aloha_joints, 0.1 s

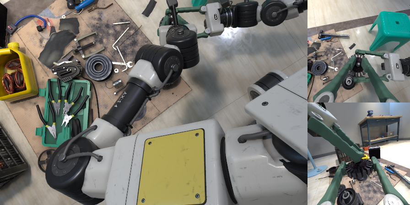R joints 71 5 -83 63 15 22 -150, 569 217 327, 39 92 0, 92 -39 0, 84. L joints 84 58 -79 127 -22 -51 -98, 573 217 364, 53 -28 -80, -47 -88 0, 19. Torso joints 7. Camera 321 441 1191, 8 -4 -100, -53 -85 -1
[1.471, 1.012, -1.373, 2.209, -0.387, -0.883, -1.714, 0.15, 1.241, 0.081, -1.457, 1.093, 0.269, 0.384, -2.611, 0.68, 0.007]

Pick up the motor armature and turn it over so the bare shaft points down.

[1.470, 1.013, -1.373, 2.210, -0.388, -0.885, -1.713, 0.24, 1.242, 0.081, -1.457, 1.098, 0.270, 0.382, -2.611, 0.60, 0.007]
